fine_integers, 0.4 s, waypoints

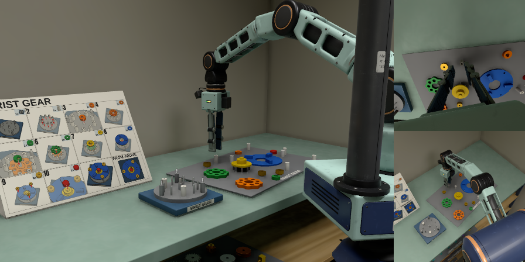R 629 265 75, -1 0 -100, 79 -62 -1, 30. Base. Camera -691 492 386, 97 -12 -19, -12 -99 0
62911,26455,7491,-28229,-13700,128,2968,0,0,0

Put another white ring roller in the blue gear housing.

63620,26137,3897,-28208,-13823,25,2968,-20,3,0
